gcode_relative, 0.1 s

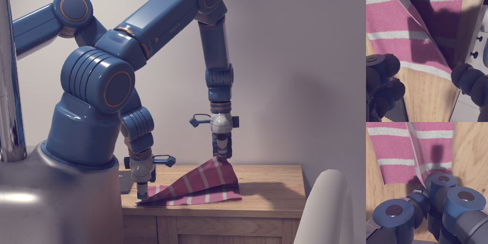R 467 -370 120, 0 0 -100, 99 13 0, 0, tips 0 -4 116, 17 8 119, -17 7 119. L 350 -169 57, 46 7 -89, -88 -11 -46, 46, tips 0 35 115, 15 -34 117, -15 -34 117. Camera -969 -538 496, 96 19 -19, 18 -98 -5

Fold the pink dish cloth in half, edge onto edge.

T1 G91 G1 X1.1 Y0.8 Z0.3 A0.0 B0.0 C0.0 S0.6
T2 G91 G1 X-0.4 Y-0.1 Z-2.2 A0.0 B-0.8 C-0.1 S49.5
